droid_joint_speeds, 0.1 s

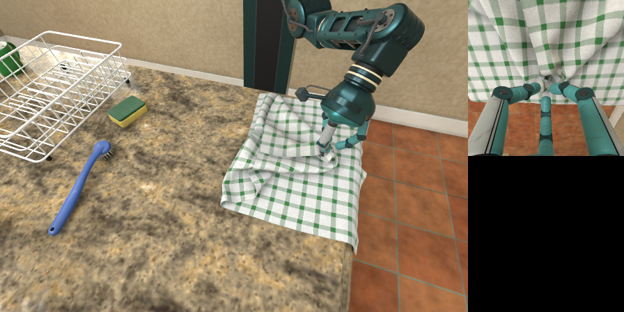R joints -40 53 60 -37 -95 -122, 565 318 61, 0 0 -100, -88 47 0, 18, tips 0 -19 151, 14 8 151, -14 8 151. Torso joints 675. Camera 988 247 498, -57 -24 -79, -34 94 -4

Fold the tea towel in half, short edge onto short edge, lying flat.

[0.28, -0.27, 0.66, 0.08, -0.17, -0.43, 0.72, 0.000, -0.030, 0.003, 0.025, 0.018, -0.004, -0.024, 0.018, -0.004, 0.000]
